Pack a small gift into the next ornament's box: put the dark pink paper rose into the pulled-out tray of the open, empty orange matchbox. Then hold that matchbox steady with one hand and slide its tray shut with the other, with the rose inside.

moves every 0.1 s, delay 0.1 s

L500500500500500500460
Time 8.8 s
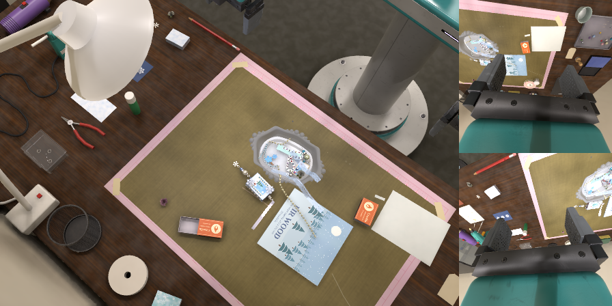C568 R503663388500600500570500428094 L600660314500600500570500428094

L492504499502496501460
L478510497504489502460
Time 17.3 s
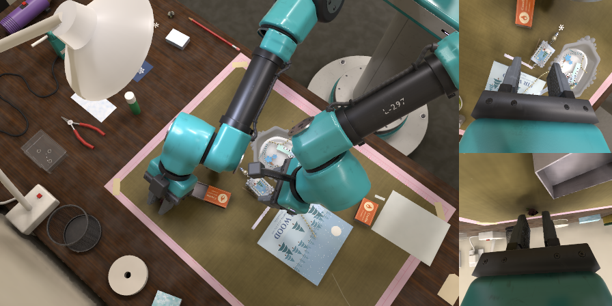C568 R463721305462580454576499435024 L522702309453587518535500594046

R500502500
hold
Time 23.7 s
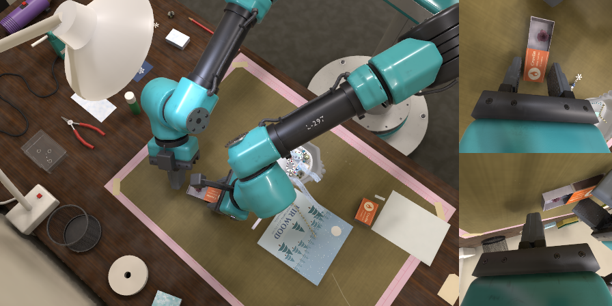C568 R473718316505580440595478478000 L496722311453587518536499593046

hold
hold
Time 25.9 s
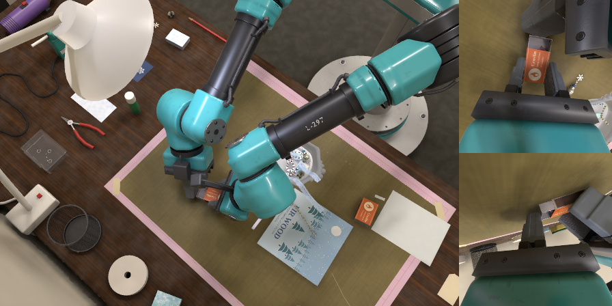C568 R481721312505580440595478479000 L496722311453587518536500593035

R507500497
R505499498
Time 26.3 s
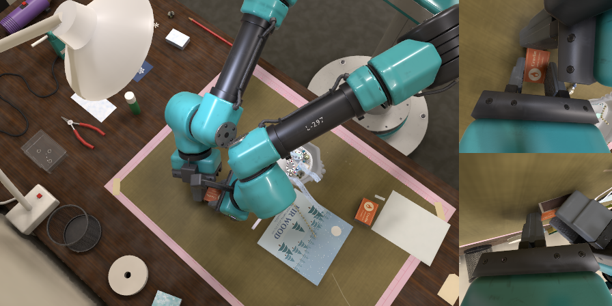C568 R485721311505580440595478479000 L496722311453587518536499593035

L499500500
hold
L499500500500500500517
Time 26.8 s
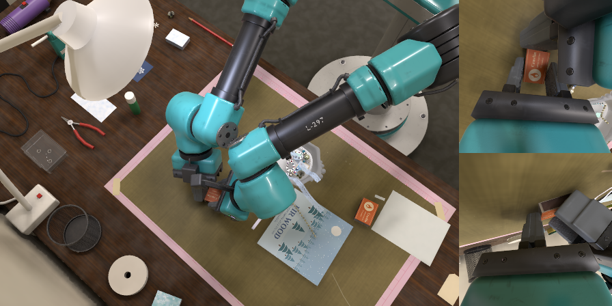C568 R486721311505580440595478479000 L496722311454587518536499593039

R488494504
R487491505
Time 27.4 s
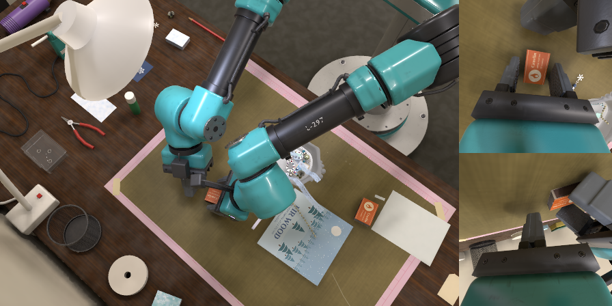C568 R481718312506580440595478480000 L496722311454587518536499593052

R500499500500500500540 L500498500
R498494502500500500540 L501490500
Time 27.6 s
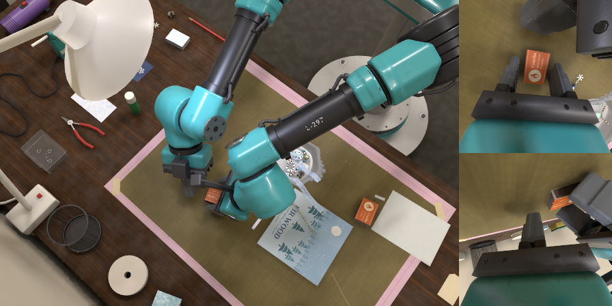C568 R481718312506580440595478480000 L496722311454587518536499593052

R495487504500500500540 L503480499
R493479509500500500538 L511468498
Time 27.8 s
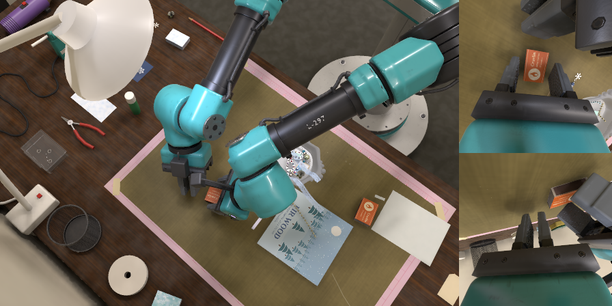C568 R480717313506580440595478480017 L496719311454587518536499593052

R494474514 L521462498
R495470518 L533465496
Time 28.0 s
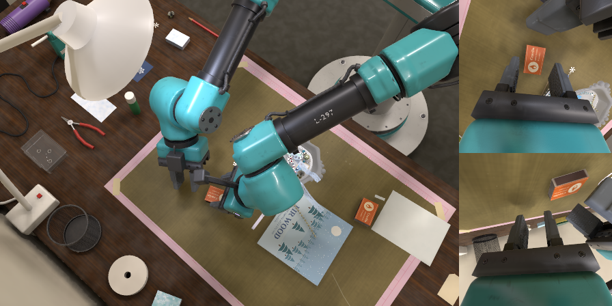C568 R479712315506580440595478479035 L499712310453587518536500593052

R496473518 L540477496500500500500
R496476516 L538482496
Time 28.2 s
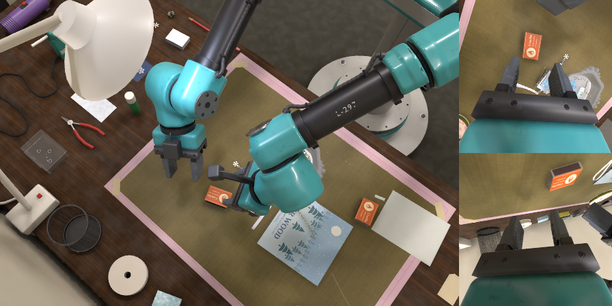C568 R478705319505580440595478479050 L507705309453587518536500593052

R497482512 L529485496
R498490507 L515491498
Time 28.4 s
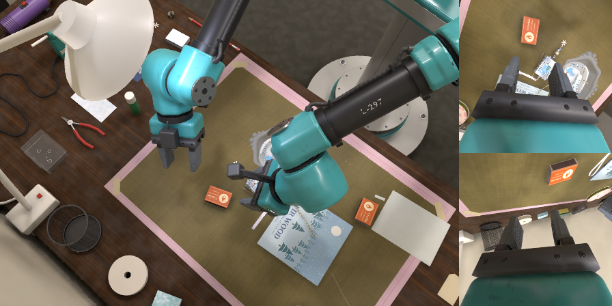C568 R477700322505580440595478479050 L515702308453586518535500594052

L505497499
L500500500
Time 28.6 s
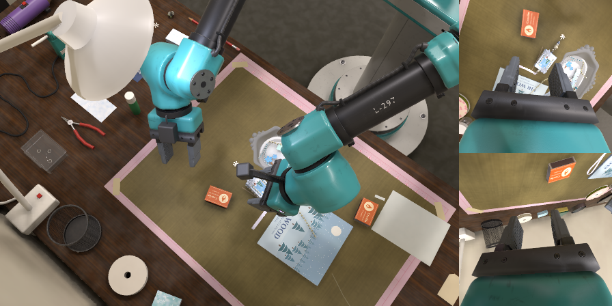C568 R477699323506580440595478480050 L517700308453586518535500594052

hold
hold
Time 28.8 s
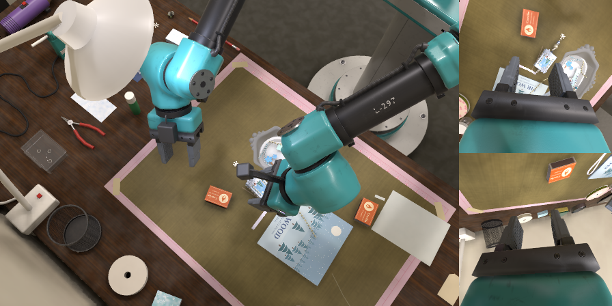C568 R477699324506580440595478480050 L517700308453587518535500594052

hold
hold
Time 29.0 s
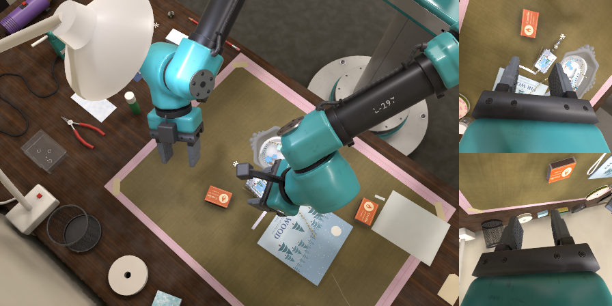C568 R477699324506580440595478480050 L517700308453587518535500593052

hold
hold
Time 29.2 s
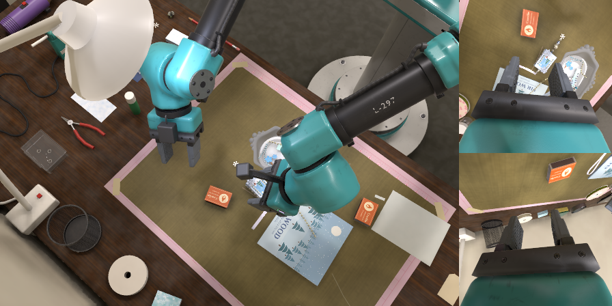C568 R477699324506580440595478480050 L517700308453587518536500593052

hold
hold
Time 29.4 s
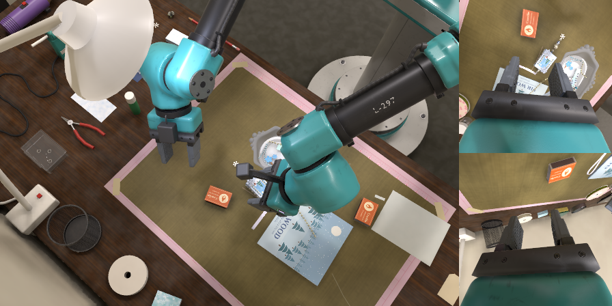C568 R477699324506580440595478480050 L517700308453587518536500593052

done
